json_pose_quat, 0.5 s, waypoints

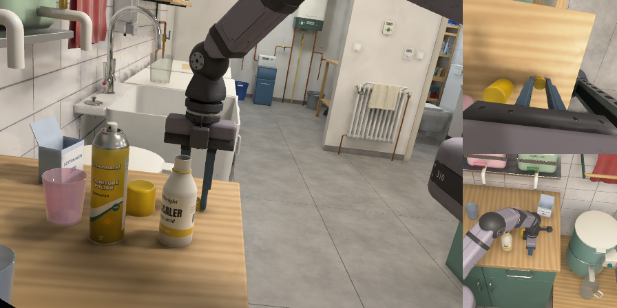R 470 -302 16, 0 0 -100, -100 1 0, 31. Camera 448 466 370, -5 -95 -31, -99 1 13
{"arm": {"position": [0.470, -0.302, 0.016], "rotation": [0.001, -0.702, 0.712, -0.001], "gripper": 0.031}}

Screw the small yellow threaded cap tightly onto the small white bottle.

{"arm": {"position": [0.470, -0.302, 0.055], "rotation": [0.001, -0.702, 0.712, -0.002], "gripper": 0.000}}
